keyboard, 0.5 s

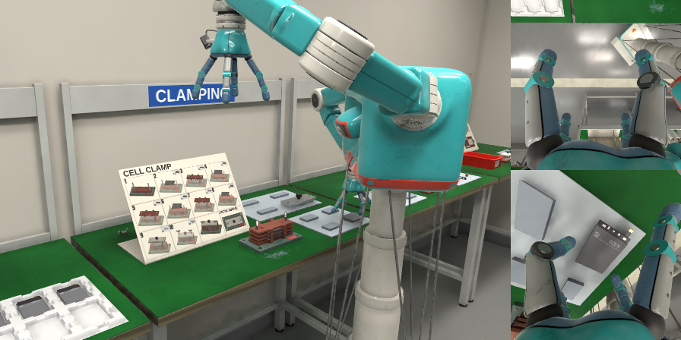R 384 562 1585, 1 100 0, 46 0 -89, 77, tips 0 -45 123, 95 0 110, 0 45 124, -90 0 114. L -49 77 908, 0 100 0, 7 0 100, 126, tips 0 73 123, 73 0 123, 0 -73 123, -73 0 123. Base. Camera 614, 0 25 97, 100 -2 0

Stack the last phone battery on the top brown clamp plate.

R> d6 w1
